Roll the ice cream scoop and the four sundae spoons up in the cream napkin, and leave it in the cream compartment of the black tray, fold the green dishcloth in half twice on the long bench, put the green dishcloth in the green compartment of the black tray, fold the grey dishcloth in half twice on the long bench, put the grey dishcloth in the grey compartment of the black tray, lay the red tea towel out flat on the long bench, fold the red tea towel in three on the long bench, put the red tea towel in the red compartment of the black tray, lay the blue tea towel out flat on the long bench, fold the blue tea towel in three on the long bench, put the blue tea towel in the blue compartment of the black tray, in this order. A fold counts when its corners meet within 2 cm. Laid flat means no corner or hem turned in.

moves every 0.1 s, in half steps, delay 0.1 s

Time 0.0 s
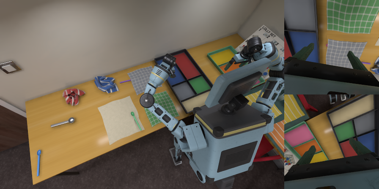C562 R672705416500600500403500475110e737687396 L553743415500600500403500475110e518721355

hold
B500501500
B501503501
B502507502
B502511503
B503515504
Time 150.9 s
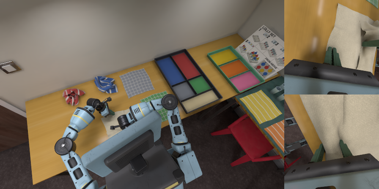C562 R482779317503600494459507591048e550700343 L455777351551586498534477409003e400724281

R501492496474500490497 L478470489
R501492496475500488497 L477474487
R501492498475500488497 L475476486498500499500
R499492497475500488497 L474478484498500499507
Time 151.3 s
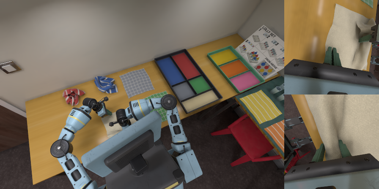C562 R482777317511596475461527588043e550706345 L450771349551586498534477409003e397722278

R501494498476500489497 L471478476500500511500
R501496498479500492497 L464474467502500522512
R501496498481500493497 L461472461502500529500
R501494498482500491497 L462476460500500528507
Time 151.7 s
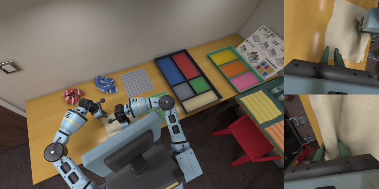C562 R482776316518589459464545582039e548711346 L443766343542591498537481409017e393717273

R501494498482500491497e487512499 L465476458500500528500e486454469
R500494500483500493497 L465476457500500528508e490452470
R500496500483500493497 L467474457502500529500
R500496500482500491500 L465474457502500529507
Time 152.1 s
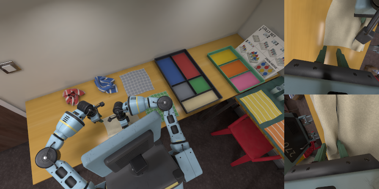C562 R482774316523582448467557575033e546715346 L435761334522598499540490409032e390707266

R500496500482500491497 L472476455500500528500
R500496500482500491500 L479480453500500528509
R500500500506500502497 L506506511500500494500
L513512533
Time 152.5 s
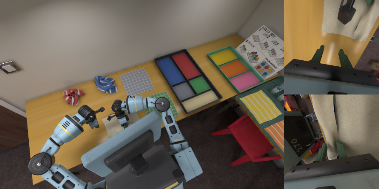C562 R482774316528574438471568568027e543719346 L431756325504600500541499409048e388699259

R499502502506500502497
hold
R501500498500500500497
hold
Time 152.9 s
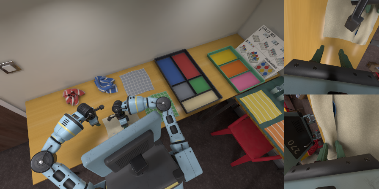C562 R482774316526578443469563571022e544718346 L432758329511599500541495409048e388702262

R500500500500500500497
hold
R500500500500500500497
hold
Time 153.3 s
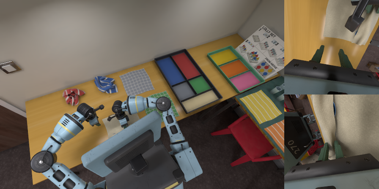C562 R482774316526578443469563571017e544718346 L432758329512599500541495409048e388702262

R500500500500500500497
hold
R500500500500500500497
hold
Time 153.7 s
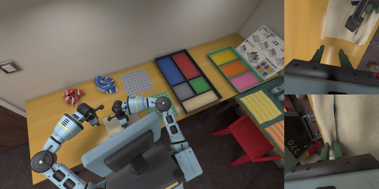C562 R482774316526578443469563571015e544718346 L432758329512599500541495409048e388702262

R500502500500500500497
R500502500500500500497
hold
R500500500500500500497
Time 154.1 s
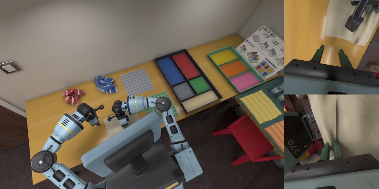C562 R482774316526578442469563571014e544718346 L432758329512599500541495409048e388702262

hold
hold
hold
hold
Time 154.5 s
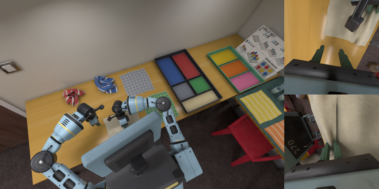C562 R482774316526578442468563571013e544718346 L432758329512599500541495409048e388702262

hold
hold
hold
hold
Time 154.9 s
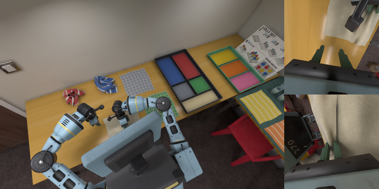C562 R482774316526578442469563571013e544718346 L432758329512599500541495409048e388702262

hold
hold
hold
hold
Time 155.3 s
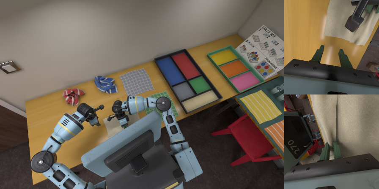C562 R482774316526578443469563571013e544718346 L432758329512599500541495409048e388702262

hold
hold
hold
hold
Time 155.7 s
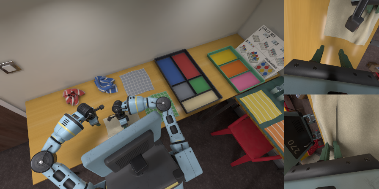C562 R482774316526578443468563571013e544718346 L432758329512599500541495409048e388702262

hold
hold
hold
hold
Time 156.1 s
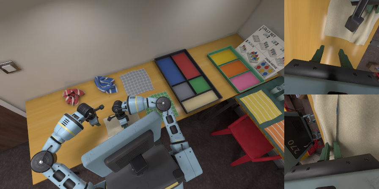C562 R482774316526578443468563571013e544718346 L432758329512599500541495409048e388702262

hold
hold
hold
hold
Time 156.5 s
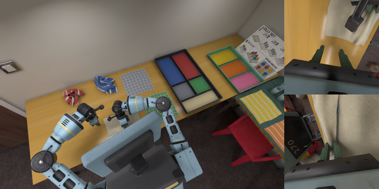C562 R482774316526578443468563571013e544718346 L432758329512599500541495409048e388702262

hold
R500500500500500500497
hold
hold
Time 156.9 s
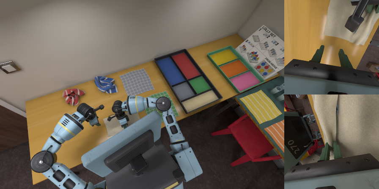C562 R482774316526578442468563571013e544718346 L432758329512599500541495409048e388702262

hold
hold
hold
hold
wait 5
